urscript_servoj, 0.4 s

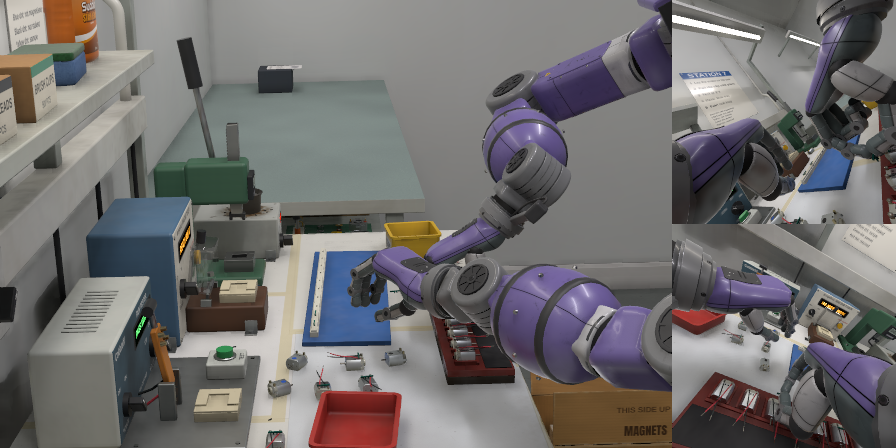R joints 89 42 -97 131 16 -84 103, 418 -63 51, 4 13 -99, 100 -8 3, 0, tips 18 40 106, 19 52 108, 7 44 67, -10 42 60. L joints 57 39 -61 107 -2 -12 44, 517 -20 84, 48 -48 -73, -47 57 -68, 10, tips 15 -34 124, 21 -59 126, 4 -59 125, -12 -60 122. Torso joints 405. Base. Camera 492 1248 570, 6 -96 -28, -100 -5 -3
servoj([1.5499, 0.7323, -1.6890, 2.2810, 0.2836, -1.4707, 1.7922]) # right
rq_move(255) # right
set_thumb([0.018, 0.040, 0.106]) # right
set_index([0.019, 0.052, 0.108]) # right
set_middle([0.007, 0.044, 0.067]) # right
set_ring([-0.010, 0.042, 0.060]) # right
servoj([1.0032, 0.6838, -1.0604, 1.8644, -0.0375, -0.2071, 0.7727]) # left
rq_move(228) # left
set_thumb([0.015, -0.034, 0.124]) # left
set_index([0.021, -0.059, 0.126]) # left
set_middle([0.004, -0.059, 0.125]) # left
set_ring([-0.012, -0.060, 0.122]) # left
set_torso([0.405])
set_base([0.000, 0.000, 0.0000])

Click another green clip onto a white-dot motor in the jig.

servoj([1.5208, 0.7232, -1.7013, 2.2593, 0.2492, -1.4587, 1.7992]) # right
set_thumb([0.018, 0.042, 0.105]) # right
set_index([0.020, 0.049, 0.107]) # right
set_ring([-0.010, 0.041, 0.060]) # right
set_base([0.000, 0.000, 0.0001])
